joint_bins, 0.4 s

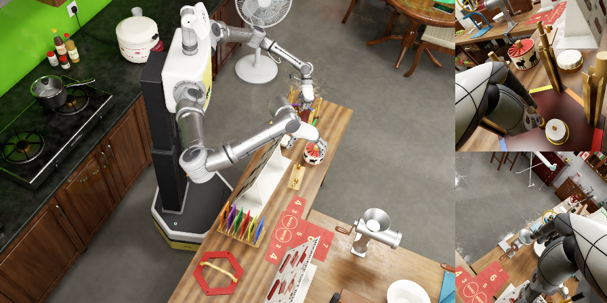R joints 70 96 -42 101 -88 79 -153, 559 -400 643, 0 0 -100, 100 0 0, 104, tips 9 -10 133, 25 112 135, 7 113 135, -11 113 131. L joints 36 50 -49 74 102 -56 -53, 604 312 96, -17 -11 -98, -43 90 -2, 3, tips 16 -36 134, 17 -61 135, 7 -49 68, -11 -46 61. Torso joints 934. Base. Camera 388 -1394 1898, -7 60 -80, 99 13 1

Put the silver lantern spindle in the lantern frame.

128 128 128 128 128 128 128 255 128 128 128 128 128 128 128 128 128 128 128 128 128 127 128 125 128 128 126 0 128 126 127 128 130 127 128 128 128 128 128 128 128 128 128 128
